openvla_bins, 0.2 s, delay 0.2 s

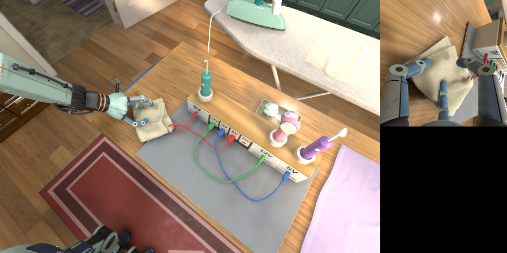R -176 -64 735, 70 9 71, 61 45 -66, 59, tips 0 -38 147, 32 19 147, -33 19 147. Base. Camera 661, -3 -45 -89

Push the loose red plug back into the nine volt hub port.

125 128 128 128 128 128 109 128 128 128 128 128 128 128 128 128 128 128 128
